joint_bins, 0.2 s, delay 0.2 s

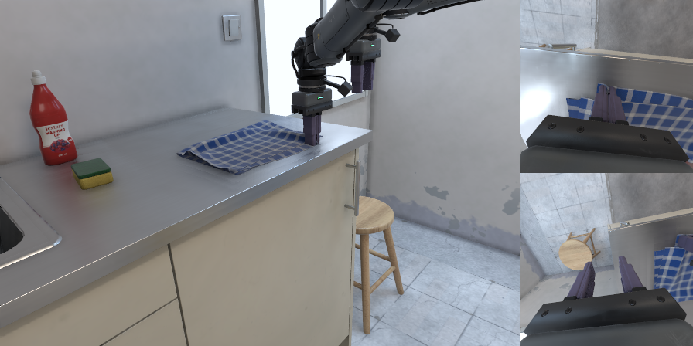R joints -22 6 -13 111 -25 -89 41, 275 -155 1023, 0 0 -100, 4 100 0, 45. L joints -7 5 -37 83 2 -75 28, 298 50 924, 1 0 -100, 12 99 0, 5. Torso joints 755. Base. Camera -216 774 1203, 65 -66 -38, -73 -68 -7

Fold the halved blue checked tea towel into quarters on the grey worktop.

134 130 118 122 132 128 134 121 126 130 131 140 127 118 126 18 128 128 128 128
